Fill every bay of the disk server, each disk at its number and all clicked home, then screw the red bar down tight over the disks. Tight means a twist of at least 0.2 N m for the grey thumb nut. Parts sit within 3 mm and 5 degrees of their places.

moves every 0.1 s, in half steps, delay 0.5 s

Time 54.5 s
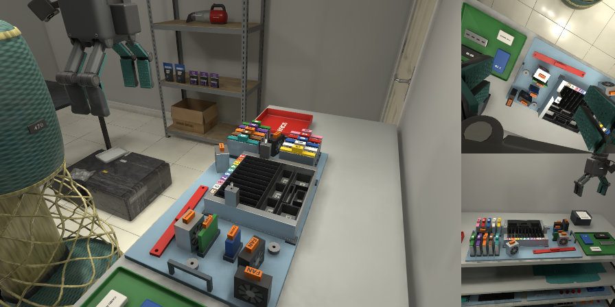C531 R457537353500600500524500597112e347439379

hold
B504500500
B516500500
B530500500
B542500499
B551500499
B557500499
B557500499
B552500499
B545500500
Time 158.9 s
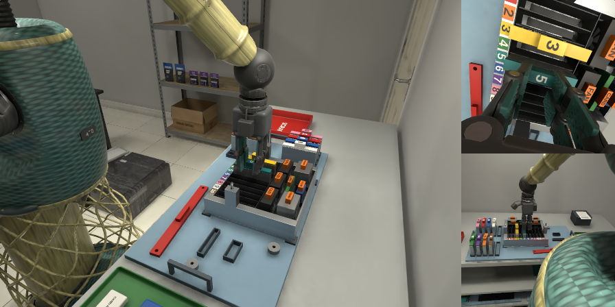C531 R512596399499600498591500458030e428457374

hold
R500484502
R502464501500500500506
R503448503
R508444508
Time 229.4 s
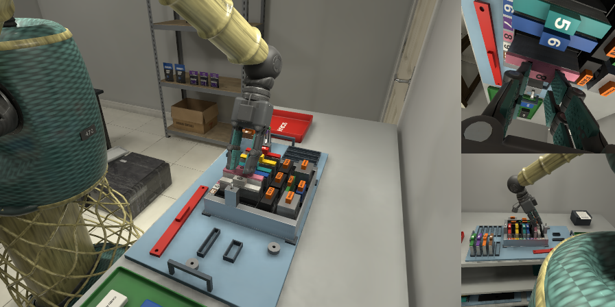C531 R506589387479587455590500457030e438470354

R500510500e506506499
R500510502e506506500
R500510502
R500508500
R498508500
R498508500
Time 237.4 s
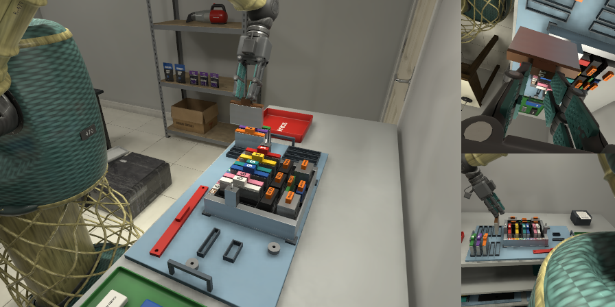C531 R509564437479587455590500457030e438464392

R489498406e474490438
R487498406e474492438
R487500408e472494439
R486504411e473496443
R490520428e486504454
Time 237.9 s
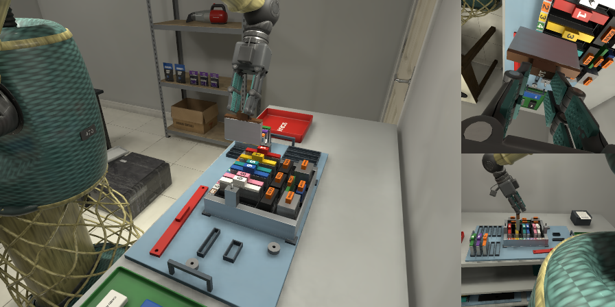C531 R506564408479587455590500457030e430459370

R494538450e502510468
R498550474e515514486
R500550494e520516499
R500538502e519514503
R499526502
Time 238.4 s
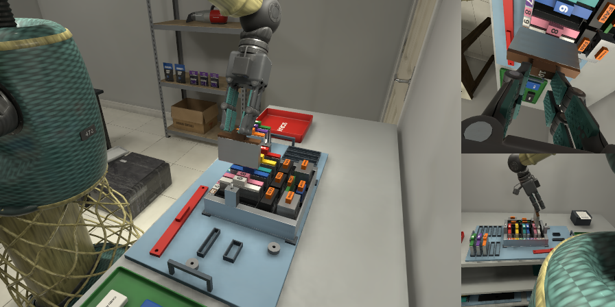C531 R503565385479587455590500457030e424458356

R499514502
R500504502
hold
hold
hold
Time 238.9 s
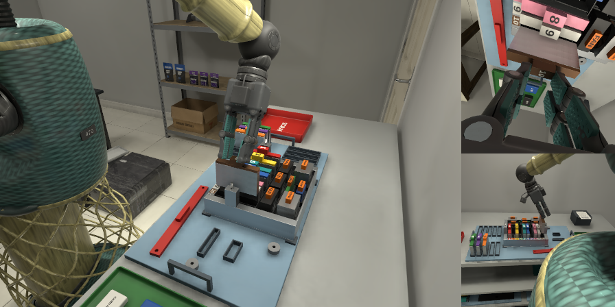C531 R502576378479587455590500457030e427461352

R498502499
R496508499
R496510499
R498508500
R500508502
R500508502
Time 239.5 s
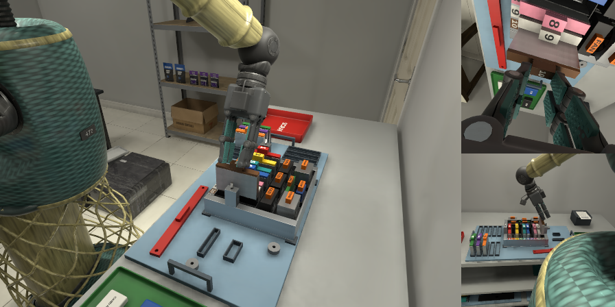C531 R502579378479587455590500457030e428462352

R498508500
R498508500
R500508500e507508496
R500510500
R500510500
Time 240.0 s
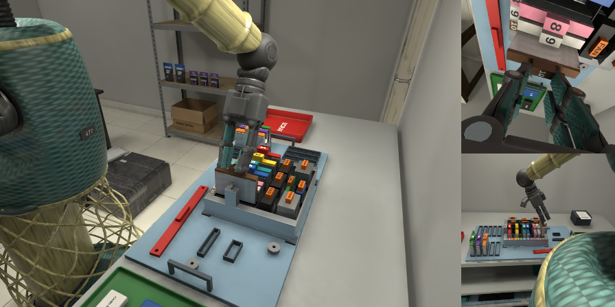C531 R501582377479587455590500457030e429463353

R500510502
R498510500
R498510500
R498508500
R498508500
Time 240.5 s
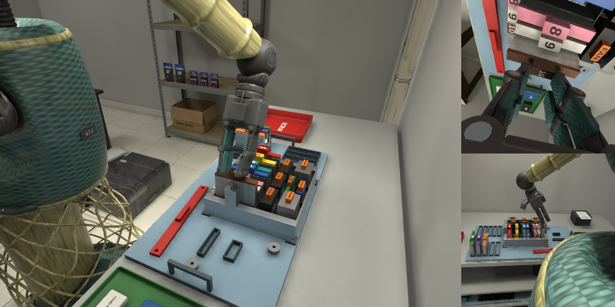C531 R501584377479587455590500457030e430464352

R500510500
R500510500
R500508500e507508496
R498508500
R500510500
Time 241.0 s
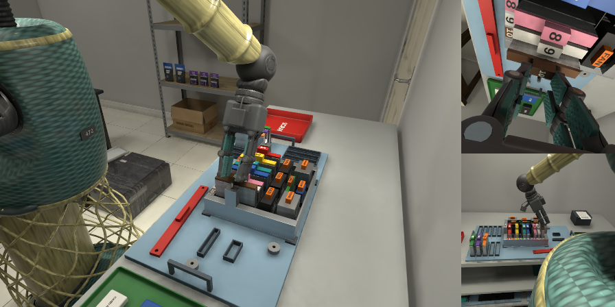C531 R501588377479587455590500457030e432464353

R500510500
R500510500
R500510500
R500510500
R500512498
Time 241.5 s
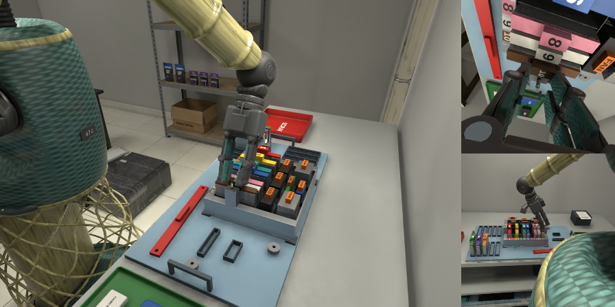C531 R501590377479587455590500457030e433466353

R500518498
R500522498
R500522498e512512497
hold
hold
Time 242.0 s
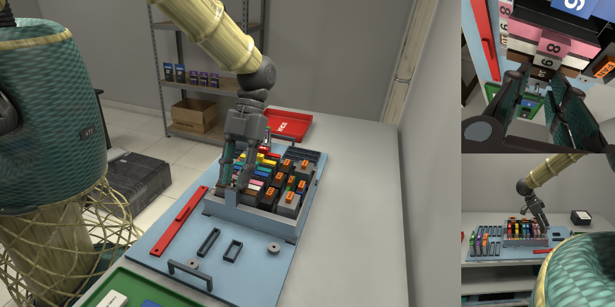C531 R502592378479587455590500457030e435467354

hold
R500506498
R500502498
R500498498
hold
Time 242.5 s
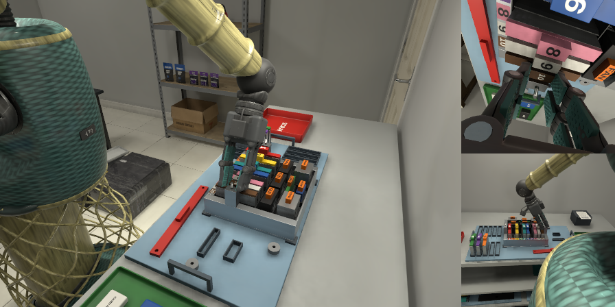C531 R502594378479587455591500458030e435467353

R500496498
hold
hold
R500500498498500500514
R500502498498500500508
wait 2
R500502500500500500500
hold
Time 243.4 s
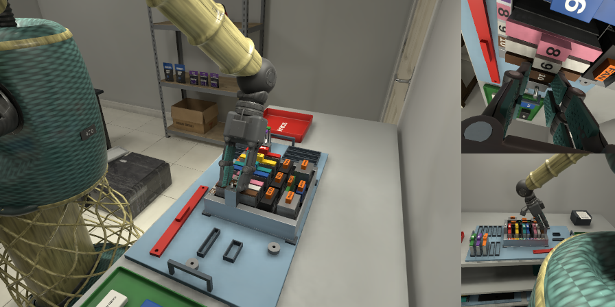C531 R502594378479587455591500458030e435467354

hold
hold
hold
R500484500
R500466500500500500505e484488494
R499448504e475482492
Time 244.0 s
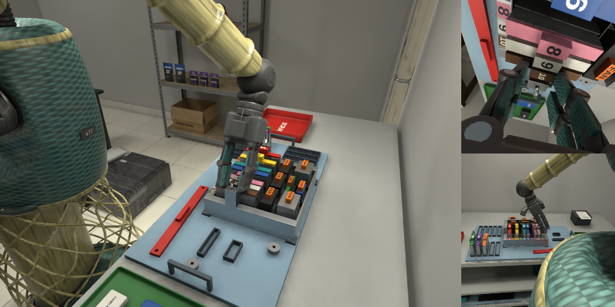C531 R501594377479587455590500457038e435467354

R500442510e475480500
R507452535e488486519
R512468565e508494539
R515486585e522502554
R513498594e528506561
R513502594e521500585
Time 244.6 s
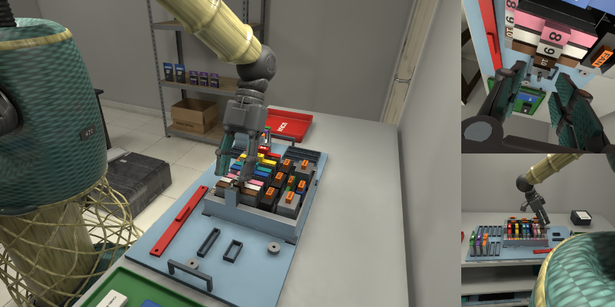C531 R501585378479587455590500457043e432465353

R516500595e515496601
R514498596e516504587
R514500597e519512569
R516500595e522518563
R516500597e522520563
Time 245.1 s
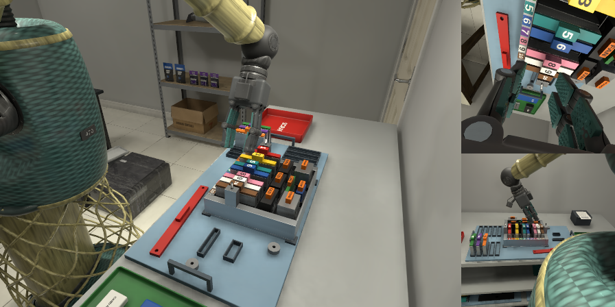C531 R505580398479587455591500457043e434463364

R514500597e522522563
R514500597e520524565
R516502595e520528563
R515508591e527536549
R512526571e537546524
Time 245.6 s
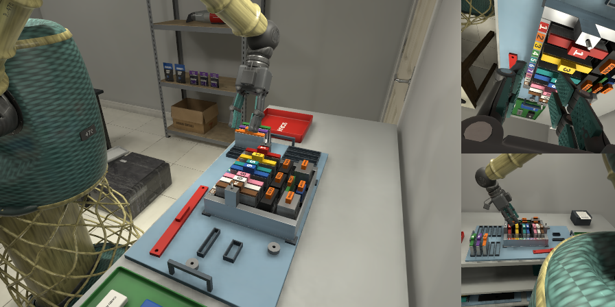C531 R509579424479587455590500457043e439465387

R508548548e540548513
R507556521e529536509
R501552506e518524508
R498540500e513516503
R498528499e508510500
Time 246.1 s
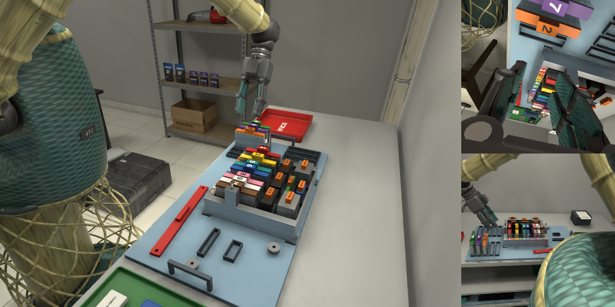C531 R513582452479586455590500457043e448476405

R500516498
hold
hold
R498498500500500500460
R500500500500500500460
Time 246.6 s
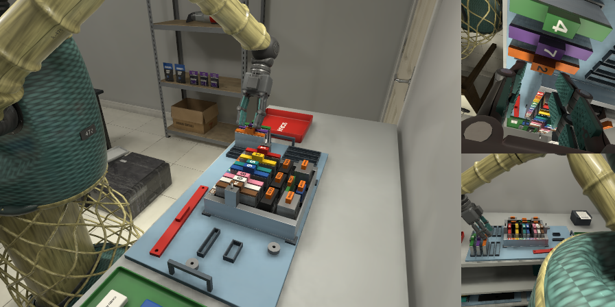C531 R514593454478586455590500457043e453482407

R500500500500500500463
hold
hold
hold
hold
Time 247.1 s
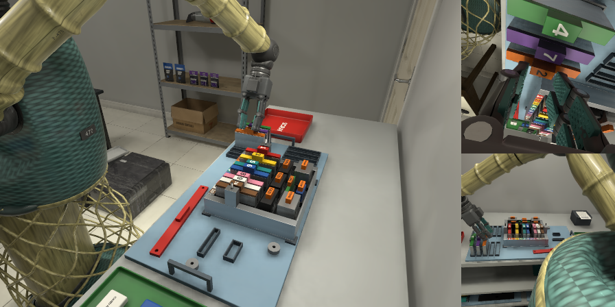C531 R514595454479587455590500457030e454483407

hold
R500486500
R500470500
R500452500e485480491
R498440500e483478488
R500426500e477470489
R500416498e475468490
R501412487e473466482
R503418470e472466472
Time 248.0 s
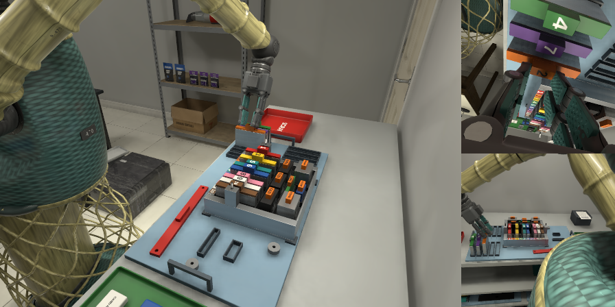C531 R514591454479587455590500457030e452481407

R508446440e481472455
R512474417e487480441
R511494404e490486436
R511498402e488486435
R509498403e488488435
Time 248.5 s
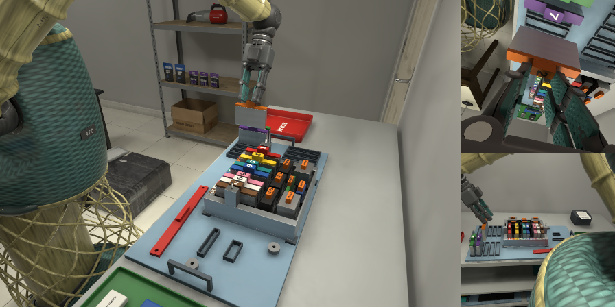C531 R514569452479587455591500458030e446473403

R508502407e489492439
R508520424e497500453
R507538447e506510467
R504548474e513516486
R501550496500498500500e516516500
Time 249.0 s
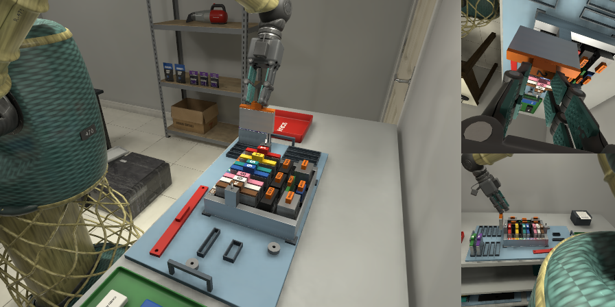C531 R517564429479587455590500457030e442468388

R500540502e515514502
R500528502
R500514500
hold
R499498502
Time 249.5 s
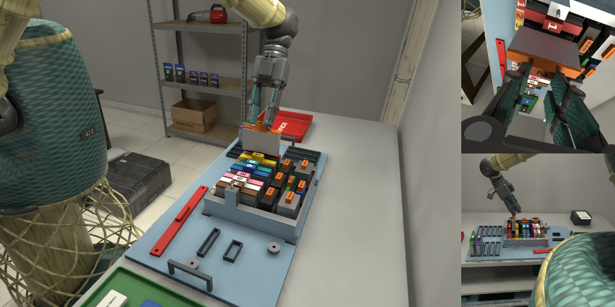C531 R518573413478587455590500457030e443469376

hold
hold
hold
R500500500
R500504502500502500500
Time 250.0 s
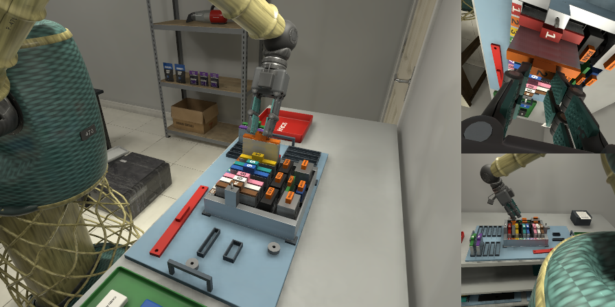C531 R518579413479587455591500458030e445471377

R500508502
R500510502
R500510500
R500508500
R500508502
R500508502
R500508502
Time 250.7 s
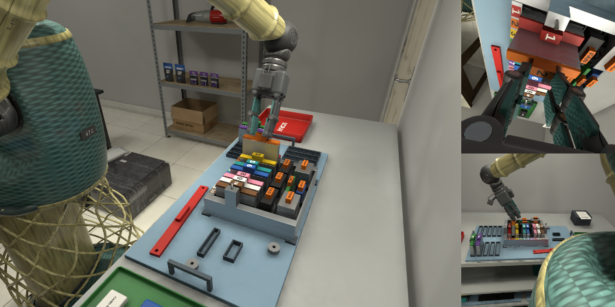C531 R519580414478587455590500457030e446472377

R500508500
R500508500e505506497
R500508500e505506495
R498510500e505504497
R498510500e504504499
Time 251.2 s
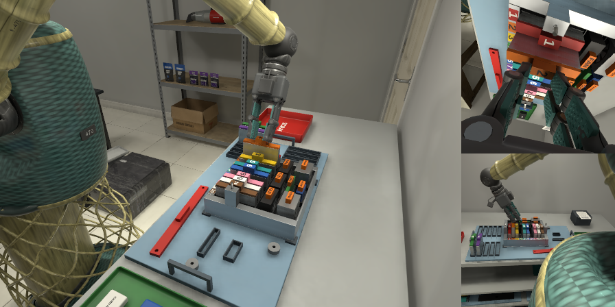C531 R519583414478587455590500457030e447473378

R500508502e504504501
R500510502e504506501
R500510502
R500510502
R500508502
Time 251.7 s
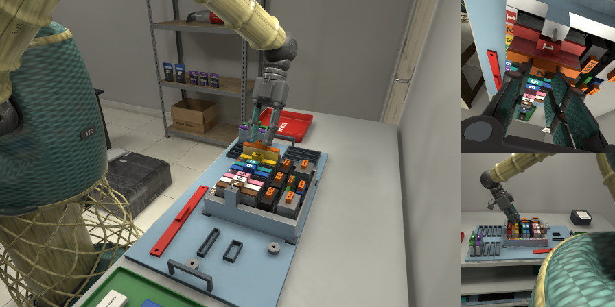C531 R519586414478587455590500457030e448474378

R500508502
R500508500
R500508500
R498510500
R499510502
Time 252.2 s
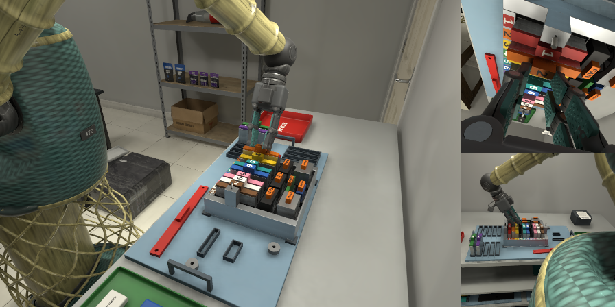C531 R519589414478586455590500457030e449476379

R500510502
R500508502
R500512502e507508496
R500516502
R500518502
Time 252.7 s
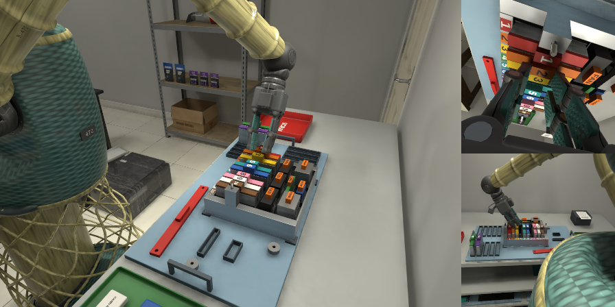C531 R519592414478587455590500457030e450477379

hold
R500516502
hold
hold
R500510502
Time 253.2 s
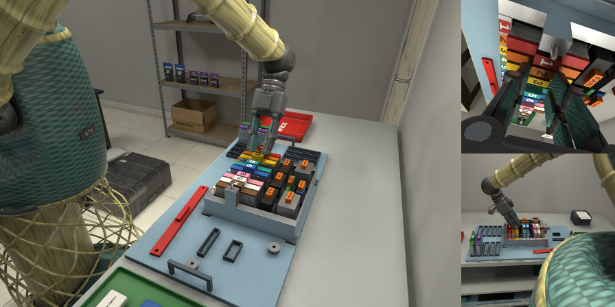C531 R519592414479587455590500457030e451477379

R502504501
R502502500
R500500500
hold
hold
hold
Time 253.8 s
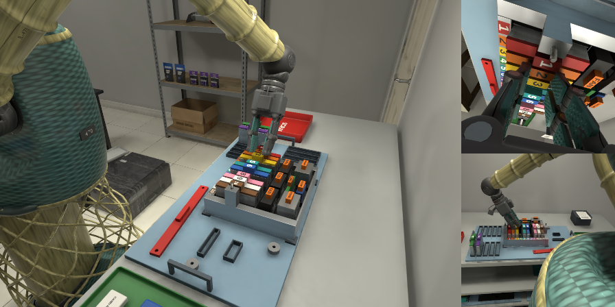C531 R519593414479587455590500457030e451478379

hold
R502498501
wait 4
R502496500
hold
hold
hold
R502498500500500500514
R500498500500500500508
hold
R500500500
hold
hold
hold
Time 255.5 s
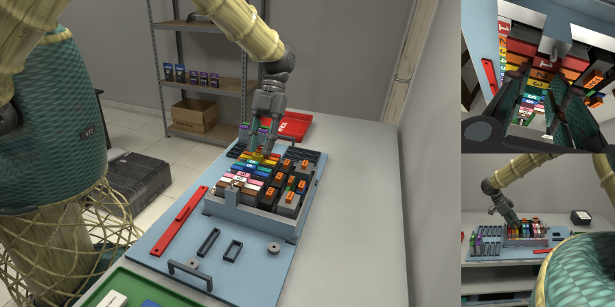C531 R519593414478587455590500457030e451477379

hold
R500482502
R500464502500500500505e488488495
R499448504e484482492
R499442511e482480500
R498454542e489486521
R498474573e501498545
R498488591e509508560
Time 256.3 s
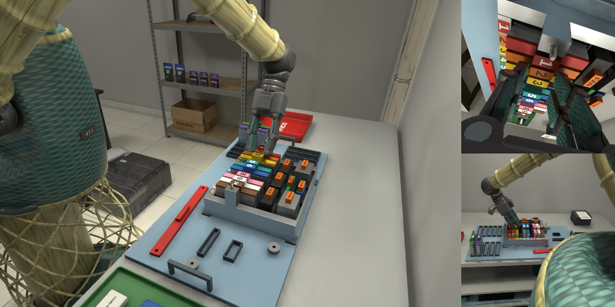C531 R519592414478587455590500457038e450477379

R496496598e512514563
R497500596e512516565
R497502596e512518565
R495504596e510522565
R495508594e511526559
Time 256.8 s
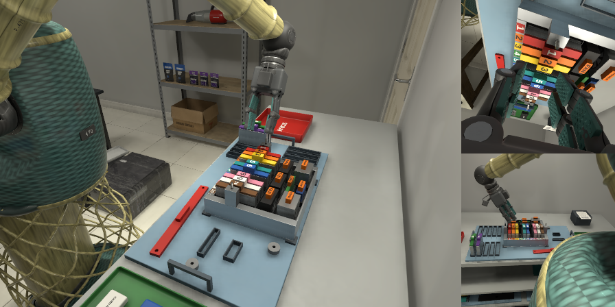C531 R519579422479587455590500457043e447473383

R496526575e522536538
R498546550e532546513
R500556523e529540501
R500554506e520528499
R498542500e513520501
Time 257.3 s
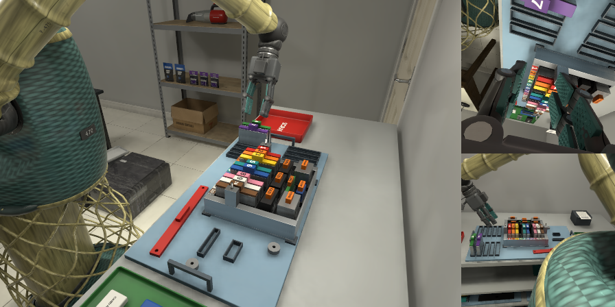C531 R518579449478586455590500457043e450478401

R500532500e508514500
R500518500
hold
hold
R500498500502500500460
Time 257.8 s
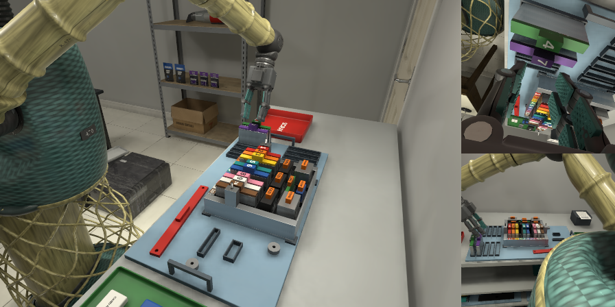C531 R517591461478586455590500457043e457488407

R502500500502500500460
R500500500500500500463
R500500500
hold
hold
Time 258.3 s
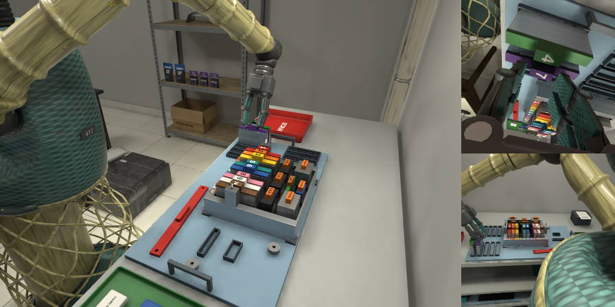C531 R517595461478587455590500457043e458490408

R500484498
R500468498
R500450500e486478493
R498438500e484476492
R500426502e480472493
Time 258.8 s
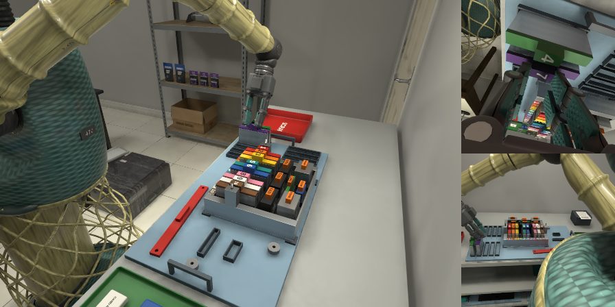C531 R517595461479587455590500457030e458490407

R502420500e478470495
R500414492e476466487
R496416476e474462478
R491442447e474464455
R486476421e478468436
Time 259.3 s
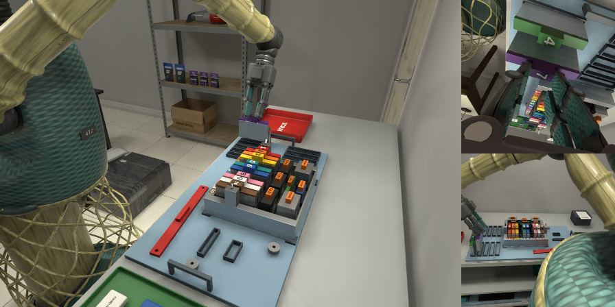C531 R517585461479587455590500457030e455486406

R489492406
R490496403e464458455
R487496408
R487494408
R489496406e461464468
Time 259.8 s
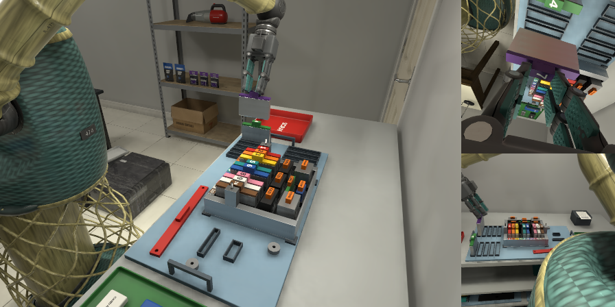C531 R516565455479587455590500457030e449476400

R488498404e459466469
R485496407e467476452
R487496406e475484440
R490498403e476488438
R488504412e479492441
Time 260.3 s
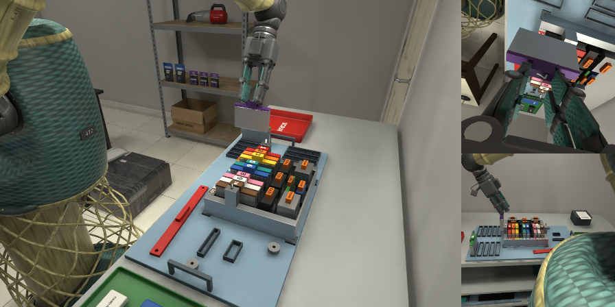C531 R513564430479587455590500457030e440466385

R489522433e491500457
R493542456e506510474
R499552480e518516489
R501550496
R498540500
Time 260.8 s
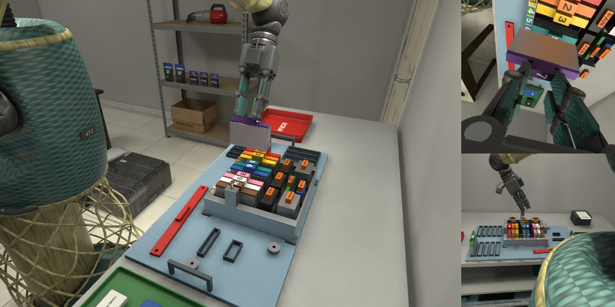C531 R510564403478587456590500457030e431460371

R496530501
R498516500
hold
hold
hold
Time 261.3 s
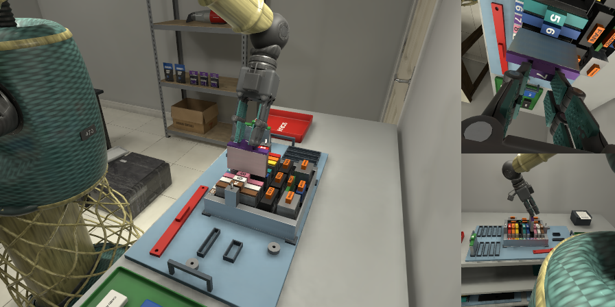C531 R509575392478587455590501457030e433462365

hold
hold
R500504502
R500508502
R500508500e505506497
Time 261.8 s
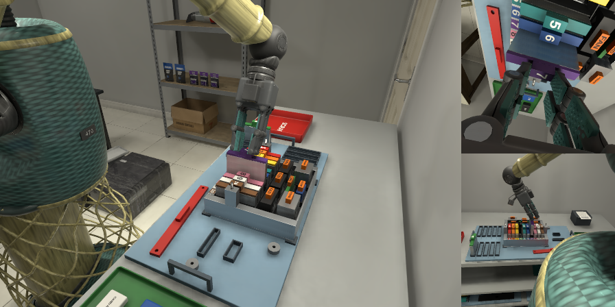C531 R508579391478587455590500457030e434463365

R500508500e505506495
R500508500e504504499
R498508500e504504501
R498508500e504504501
R500508500e504504501
R500508502e504504501
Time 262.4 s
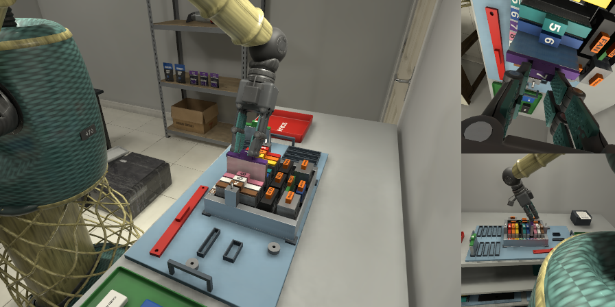C531 R508580392478587455590500457030e435464365

R500510502e507504502
R499510502e504504501
R498508500e504504501
R498508500e504504501
R500508500e504504501
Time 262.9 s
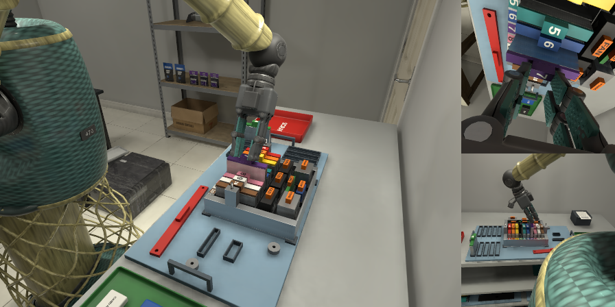C531 R508583391478587455590500457030e436465365

R500510500e504504501
R500510500e506504500
R500510500e506504500
R500508502e504504501
R500508502e504504501
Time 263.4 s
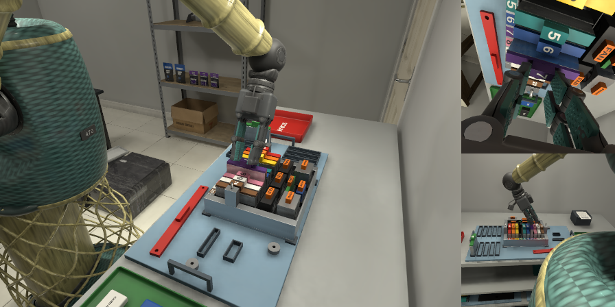C531 R508586392478587455590500457030e438466365

R498508500e504504501
R498510500e504504501
R500510500e504506501
R500510502e504506501
R500510500e506504500
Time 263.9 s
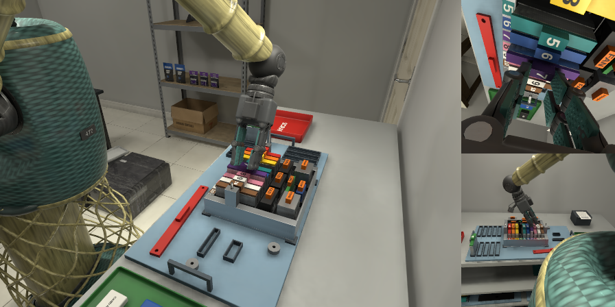C531 R508589392478587455590500457030e439468366

R500508500e504504501
R500510500e504504501
R500514500e507506502
R500518500e509508502
R500520500e508508500
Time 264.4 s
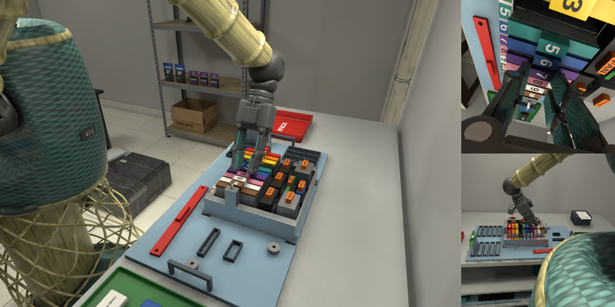C531 R508592392478587455590500457030e440469366

Re506508500
hold
hold
R500508500
R500504498
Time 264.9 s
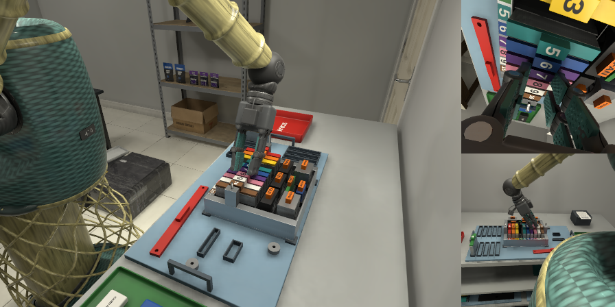C531 R508593392479587455590500457030e441469366

R500502500
R500500500
hold
hold
hold
